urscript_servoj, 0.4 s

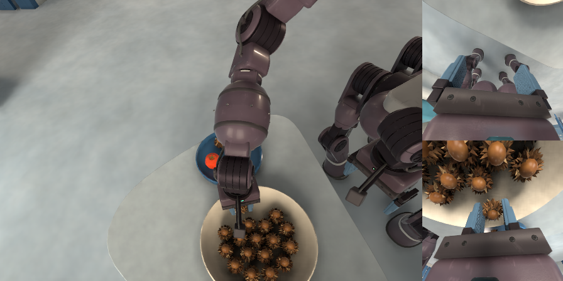R joints 73 28 -57 65 45 -70 -21, 687 -79 456, -1 0 -100, 95 -32 -1, 35. L joints 23 -4 -19 121 -12 -108 20, 452 78 583, 0 0 -100, 0 -100 0, 94. Torso joints 76. Camera 804 179 1113, -18 -59 -78, -88 46 -15
servoj([1.2673, 0.4875, -0.9912, 1.1316, 0.7864, -1.2289, -0.3643]) # right
rq_move(159) # right
servoj([0.3993, -0.0658, -0.3255, 2.1075, -0.2053, -1.8829, 0.3437]) # left
rq_move(0) # left
set_torso([0.076])

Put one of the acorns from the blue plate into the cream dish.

servoj([1.2644, 0.4617, -0.9949, 1.0701, 0.7808, -1.1910, -0.3855]) # right
rq_move(121) # right
